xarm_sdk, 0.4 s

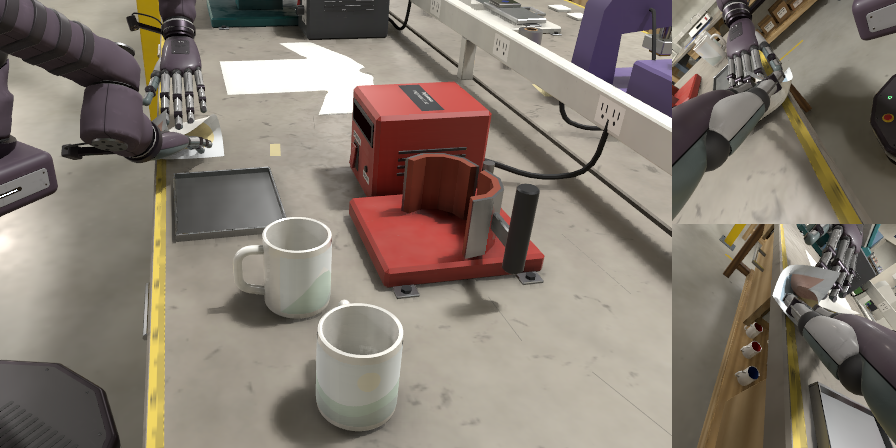R 374 298 844, 5 25 -97, -49 85 19, 31, tips 61 118 82, 27 158 111, 5 170 117, -17 154 117, -42 136 96. L 203 490 893, 5 -5 -100, -67 74 -7, 31, tips 61 -118 83, 27 -159 110, 3 -170 116, -18 -162 110, -41 -136 96. Camera 1119 -381 1366, -45 74 -50, 84 54 3
right.set_servo_cartesian([374.0, 297.8, 844.1, 168.6, 9.1, -152.0])
right.set_gripper_position(230)
right.move_thumb(61.5, 118.2, 82.5)
right.move_index(26.6, 158.2, 111.1)
right.move_middle(4.5, 169.9, 117.0)
right.move_ring(-17.3, 154.3, 117.5)
right.move_little(-41.6, 136.3, 96.0)
left.set_servo_cartesian([202.9, 489.9, 892.7, -175.9, -0.1, -137.7])
left.set_gripper_position(234)
left.move_thumb(61.0, -118.1, 83.0)
left.move_index(27.0, -159.0, 110.1)
left.move_middle(3.3, -170.1, 116.2)
left.move_ring(-18.2, -161.9, 110.5)
left.move_little(-41.4, -135.9, 96.1)

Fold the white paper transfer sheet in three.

right.set_servo_cartesian([374.3, 296.6, 840.8, 170.1, 9.1, -151.7])
right.set_gripper_position(121)
right.move_thumb(61.3, 118.1, 82.9)
right.move_index(25.9, 155.5, 114.4)
right.move_middle(5.4, 164.3, 122.2)
right.move_ring(-17.4, 154.0, 117.6)
right.move_little(-41.4, 136.4, 95.6)
left.set_servo_cartesian([200.2, 492.7, 881.6, -175.2, 0.0, -137.7])
left.set_gripper_position(239)
left.move_index(26.9, -159.1, 110.0)
left.move_middle(4.3, -171.0, 116.3)
left.move_ring(-18.4, -161.2, 111.1)
left.move_little(-41.5, -136.8, 95.2)
